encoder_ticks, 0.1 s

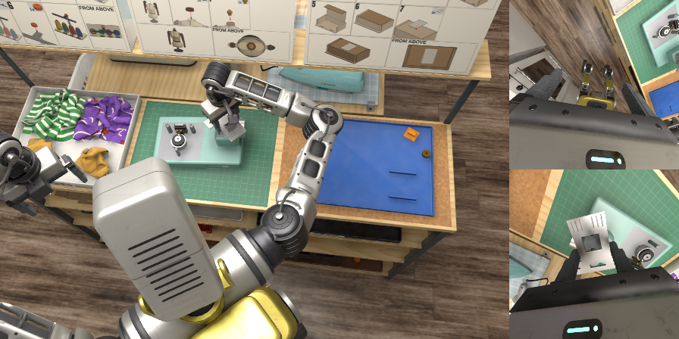R joints 72 60 -61 98 -97 105 34, 449 -325 158, -1 1 -100, -2 100 1, 55. L joints 126 29 -83 86 -57 114 -114, 386 118 422, 0 0 -100, 0 -100 0, 110. Torso joints 446. Base. Camera -152 -64 1236, 36 -20 -91, -60 -80 -7
2864,2726,1359,3162,946,3239,2432,55,3486,2374,1099,3024,1394,3349,754,110,446,0,0,2048

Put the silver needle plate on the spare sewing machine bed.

2903,2601,1328,3073,914,3241,2643,45,3486,2375,1099,3024,1395,3349,754,110,446,0,0,2048
